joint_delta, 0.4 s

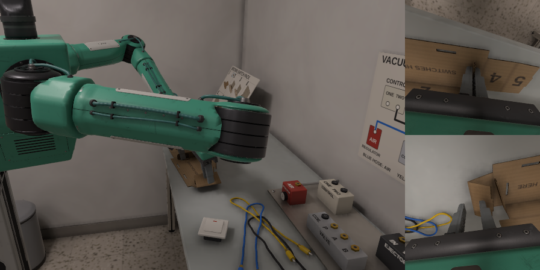R joints 85 39 -104 118 -113 77 -91, 508 -139 55, 19 -2 -98, 9 100 0, 26. L joints 95 31 -122 114 67 -60 84, 520 117 16, 21 -2 -98, 12 99 0, 3. Torso joints 681. Base. Camera 117 -922 541, 40 84 -36, 91 -42 1

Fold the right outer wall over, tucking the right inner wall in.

R499440517473517515526514 L491497497494494505502502 B500500500
